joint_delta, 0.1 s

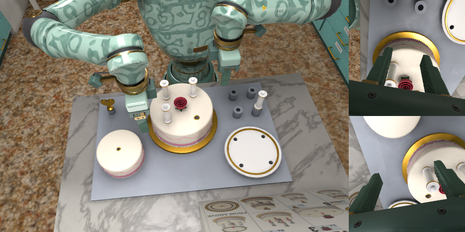R joints 109 50 -87 96 142 -126 7, 508 -275 216, 0 -1 -100, -100 10 0, 80. L joints 101 6 -76 91 140 -131 33, 437 -28 204, 0 0 -100, 98 -18 0, 44. Torso joints 304. Base. Camera 895 -256 784, -53 9 -84, 26 96 -6

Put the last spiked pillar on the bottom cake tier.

R507500499500506496503500 L478578511540502479472500 T497 B500500500
